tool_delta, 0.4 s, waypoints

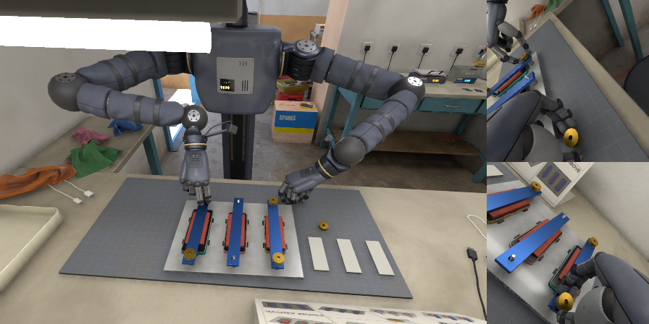R -101 471 463, 0 100 -1, 11 -1 -99, 19, tips 10 28 124, 25 60 125, 7 63 125, -10 42 56, -22 42 51. L 170 510 499, -1 100 0, 100 1 -4, 29, tips 15 -24 124, 24 -69 125, 7 -69 125, -10 -40 66, -21 -39 59. Base. Camera 533, 1 60 80, 100 -2 0

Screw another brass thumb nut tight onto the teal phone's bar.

R498499500502500432517t502492500i500513500m500509500r500499503l500498502 L501500499499499502486t500494500i500510500m500508500r500500500l500500500 B500500500
